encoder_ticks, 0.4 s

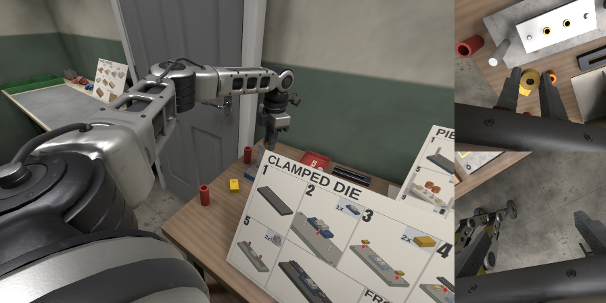R joints 101 -7 63 102 72 115 78, 306 -461 369, 0 0 -100, 0 -100 0, 110. L joints 94 51 -101 62 96 -85 -11, 537 409 165, -1 0 -100, -37 -93 0, 24. Torso joints 483. Base. Head 52 36. Camera 95 69 522, 50 64 -58, 79 -62 0
3194,1969,2760,3213,2867,3355,2935,110,3121,2629,903,2753,3139,1079,1921,24,483,0,0,2048,2637,2453

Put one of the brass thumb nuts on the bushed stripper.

3194,1969,2761,3213,2867,3355,2935,110,3111,2587,911,2681,3142,1077,1927,0,483,0,0,2048,2636,2453
